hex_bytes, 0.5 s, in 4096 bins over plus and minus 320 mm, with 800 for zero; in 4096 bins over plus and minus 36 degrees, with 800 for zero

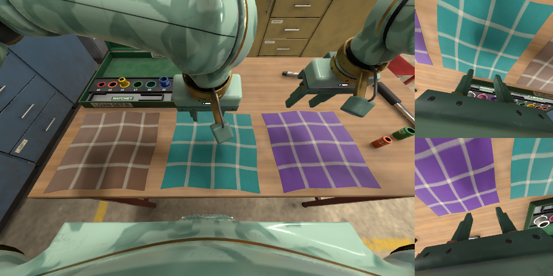R 247 266 259, 0 97 26, -100 0 -1, 52. L 0 266 213, 0 97 26, -100 0 -1, 46. Base. Head 0 60. Camera 383, 0 87 50, 100 0 0

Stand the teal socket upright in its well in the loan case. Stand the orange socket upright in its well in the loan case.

8008008008008008008618008008008008008009557DF5CA80B800800
